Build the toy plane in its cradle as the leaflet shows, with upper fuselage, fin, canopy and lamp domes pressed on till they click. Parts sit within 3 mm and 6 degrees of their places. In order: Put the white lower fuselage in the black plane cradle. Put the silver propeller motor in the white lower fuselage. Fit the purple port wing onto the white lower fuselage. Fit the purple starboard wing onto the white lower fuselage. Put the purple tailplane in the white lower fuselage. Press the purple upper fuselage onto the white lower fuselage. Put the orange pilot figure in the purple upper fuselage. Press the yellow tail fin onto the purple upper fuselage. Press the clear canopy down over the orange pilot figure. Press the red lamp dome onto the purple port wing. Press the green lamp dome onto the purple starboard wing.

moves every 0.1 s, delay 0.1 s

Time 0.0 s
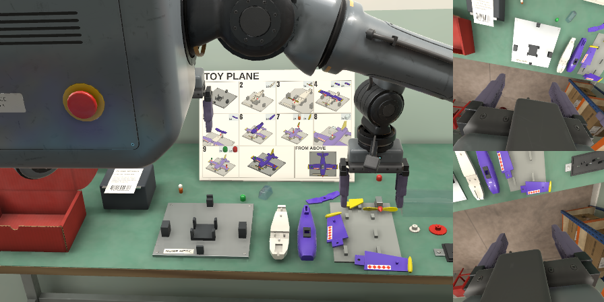C530 R560680498500600500600500491094e584591433 L469659544500600501600500490094e407631486

hold
L499501501
L494505503502501500500
L486511507504502501500
L476517511506503502500e482510491
L468523515508504502500e476514485
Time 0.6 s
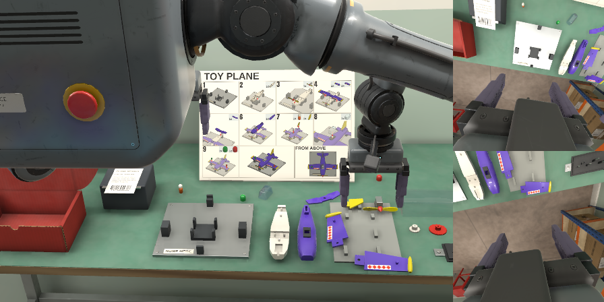C530 R560680498500600500600500491094e584591433 L466662546500600504599501489094e404632485

L460528517510506502500e468515482
L452530516512508502500e460515478
L448529513513510502500e454514473
L445528508514513502500e449511469
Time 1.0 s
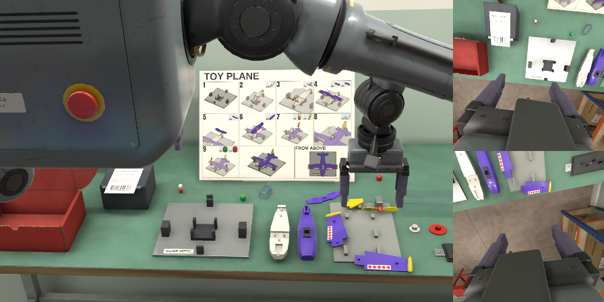C530 R560680498500600500600500491094e584591433 L448674553497598519598507480094e390639477

L445525501514517502500
L448521492513520502500e443501463
L453516483511523501500e442495462
L458512472508526500500e442488463
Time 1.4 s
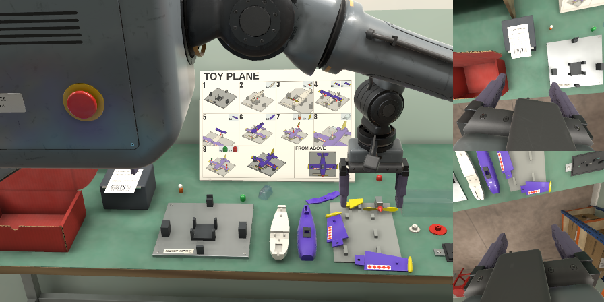C530 R560680498500600500600500491094e584591433 L424685553501592540589517458094e367642461

L465508461505528500500e444482465
L471505451502529500500e448477467
L476503443498529500500e453474472
L479501438494528500500
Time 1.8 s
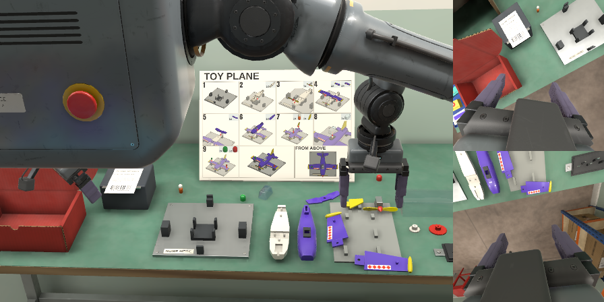C530 R560680498500600500600500491094e584591433 L409688535519588543564522427094e341634445

L480499436492527500500
L481498437490524500500e468471488
L482496443489521500500e476475492
L484495452490517501500e481479496
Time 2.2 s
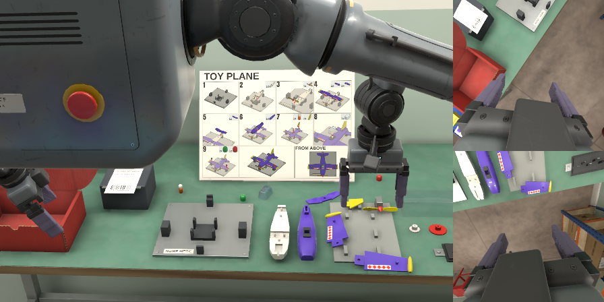C530 R559680498500600500600500491094e584591433 L400688506533592522529513405094e324620436

L487495462492513501500e485484499
L491497475494509501500e491491500
L495499488
L499500498499501500500
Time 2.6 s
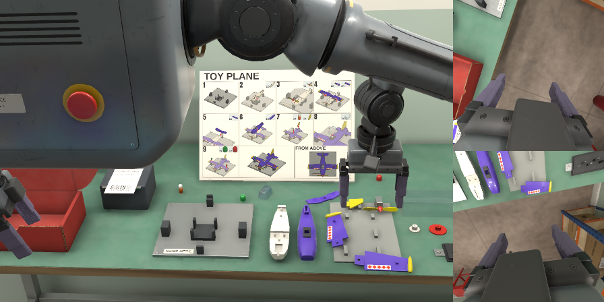C530 R559680498500600500600500491094e584591433 L395685488535593504508501400094e318613434

hold
L500500501
hold
B502500500
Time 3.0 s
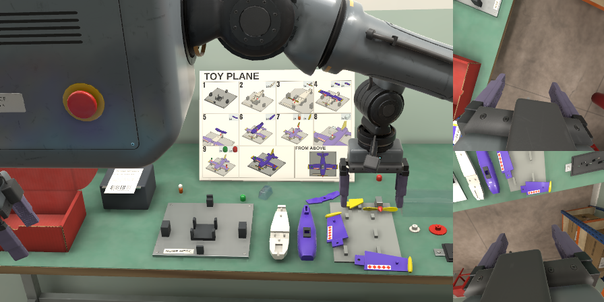C530 R560680498500600500600500491094e584591433 L394685487535593502507500400094e317612434

B510498500
B522494500
B535491500
B545489500
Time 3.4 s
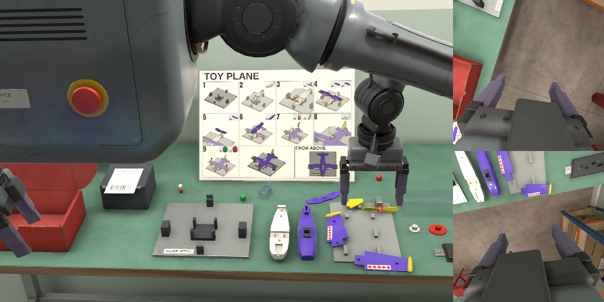C530 R561680502500600500600500491094e586591437 L395685491535594502507500400094e319612439

B552487500
B557486501
B559486501
B557486500
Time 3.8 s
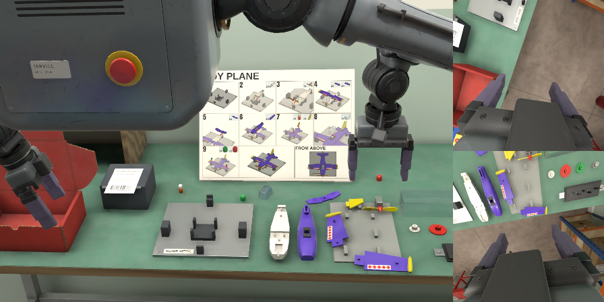C530 R569680524500600500600500491094e594591459 L403685514536593503507500400094e327612460

B553487500
B545489500
B536491500
B524494500
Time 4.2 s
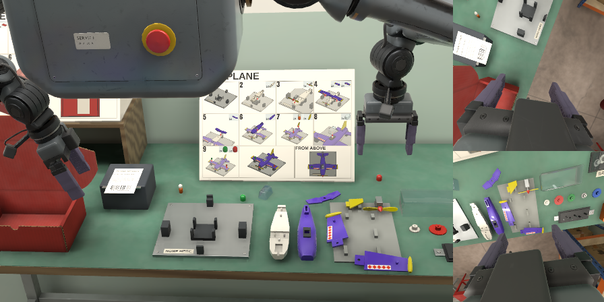C530 R577680548500600500600500491094e602591483 L412685537536593503507500400094e335612484

B511497500
hold
hold
hold
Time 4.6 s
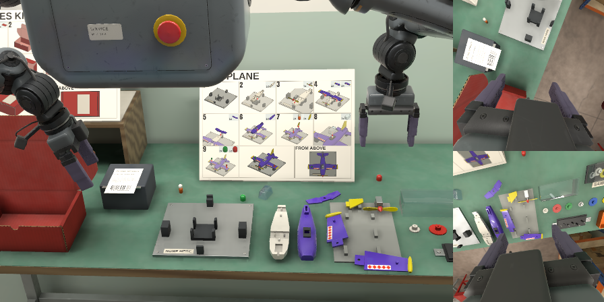C530 R579680554500600500600500491094e604591489 L414685543535593502507500400094e337612490

hold
hold
hold
R500501500 L500501500
R500507500e500507500 L500507500e500507500
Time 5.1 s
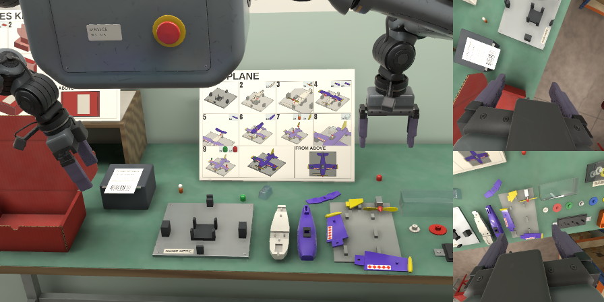C530 R579680554500600500600500491094e604591489 L414685543535593503507500400094e337612490

R500514500e500515500 L500514500e500515500
R500518500e500518500 L500517500e500518501
R500515500e500515500 L500515500e499516501
R500508500 L500509500e499509500
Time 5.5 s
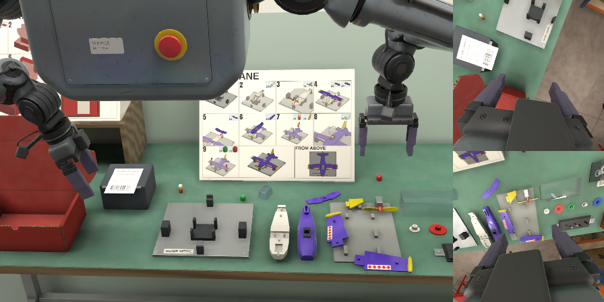C530 R579686554500600500600500491094e604596489 L414692543535593503507500400094e337618490

hold
hold
hold
hold
R481504497500500500461e501499505
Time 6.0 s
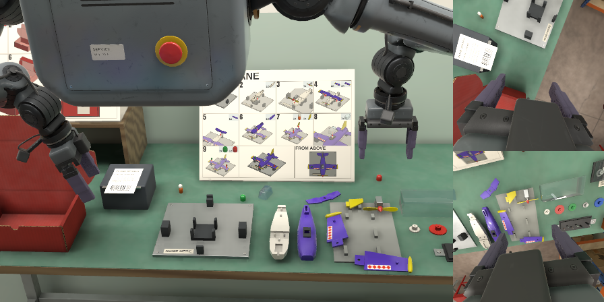C530 R579687554500600500600500491094e604598489 L414693543535593503507500400094e337620490

R463508493e500501510
R454510491e498506513
R452511490500501500500e495512515
R451513489e493515517
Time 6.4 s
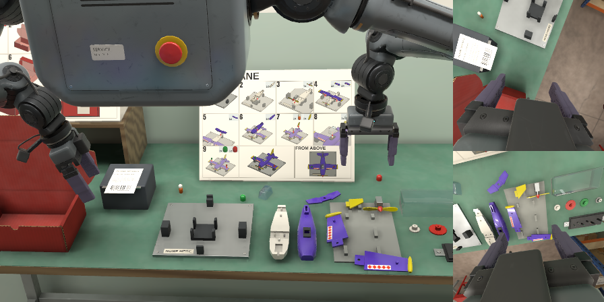C530 R566690551500600500600500491093e604599493 L414693543535593503507500400094e337620490

R451514489e492516520
R452516490500501501500e488519523
R453519491e485522524
R455523491e480527520
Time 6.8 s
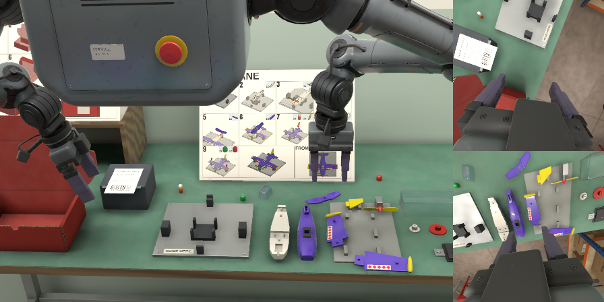C530 R544697546500600500599500489055e599607502 L414693543535593503507500400094e337620490

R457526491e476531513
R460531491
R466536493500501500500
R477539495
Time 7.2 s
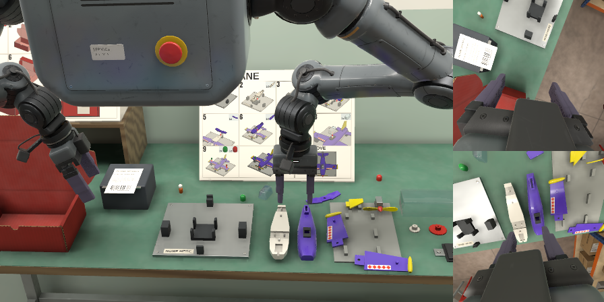C530 R525709541500600500599500489055e589620508 L414693543535594503507500400094e337620490

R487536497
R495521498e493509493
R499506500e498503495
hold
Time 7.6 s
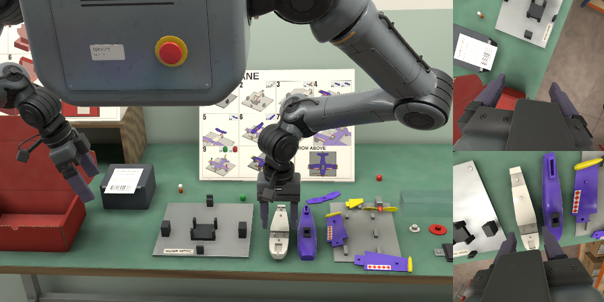C530 R518723540500600500599500488055e582628506 L414693543535593503507500400094e337620490

hold
R495497511500500500505
R490495521
R488499524500501500500
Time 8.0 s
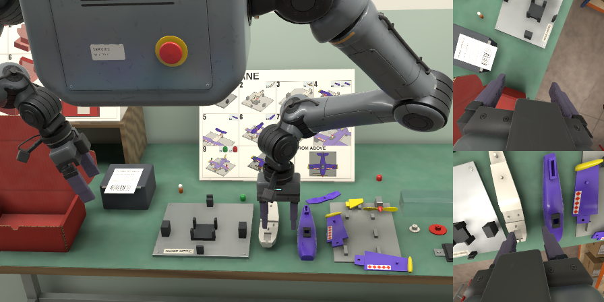C530 R517723541500600500599500488055e581629507 L414693543536593502507500400094e337620490

R491505519500501500500
R495504511
hold
hold
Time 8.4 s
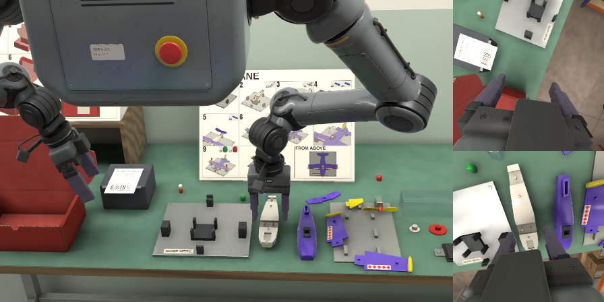C530 R513723550500600500599500487060e575632512 L414693543535593503507500400094e337620490

hold
hold
hold
R499508502
R498516504
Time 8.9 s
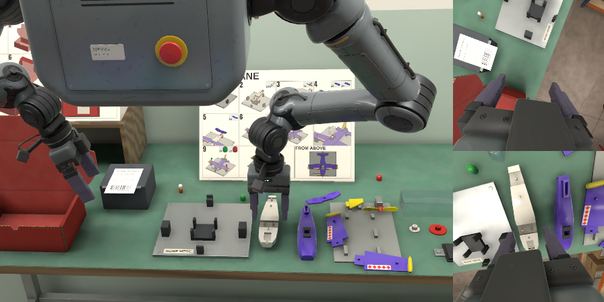C530 R513724550500600500599500487060e575632512 L414693543535593503507500400094e337620490

R498518503
R500516501
R500511499
R500507499
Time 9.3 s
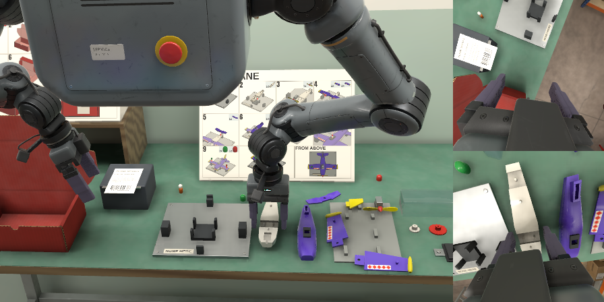C530 R512731551500600500599500487060e573634512 L414693543535593503507500400094e337620490

R500504500
hold
hold
R500499500500500500467
hold
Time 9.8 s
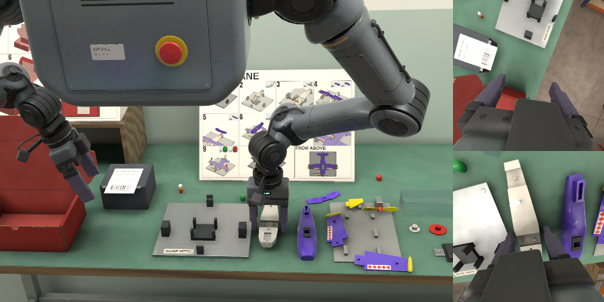C530 R512733551500600500599500487060e573634512 L414693543535593503507500400094e337620490

R500500500
hold
hold
hold
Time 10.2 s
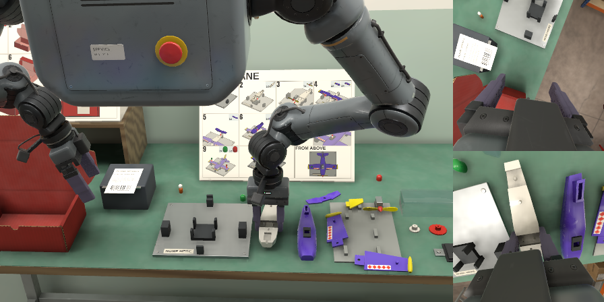C530 R512733551500600500599500487043e573634512 L414693543535593503507500400094e337620490

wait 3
R500488500
R499477500
R496476501
R490479500
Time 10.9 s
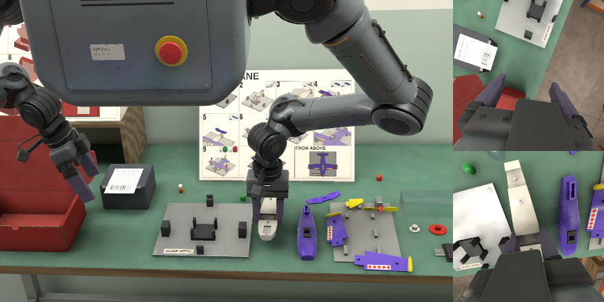C530 R512726551500600500599500487043e574633512 L414693543536593503507500400094e337620490

R476480500500499500500e486506513
R464481500e476509520
R456485501500499500500e470507530
R453491500e468501540
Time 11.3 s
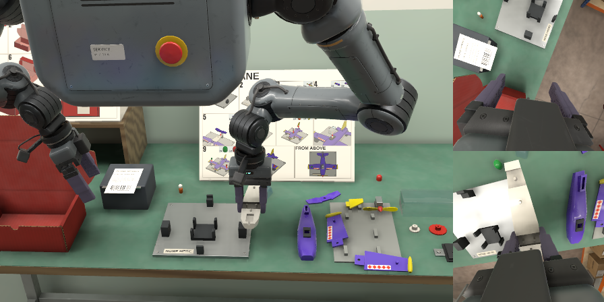C530 R500717550499600501599501488043e568636517 L414693543535593503507500400094e337620490

R453496500499499500500e465497543
R454501501e463496538
R461510501500499500500e467500524
R471516500
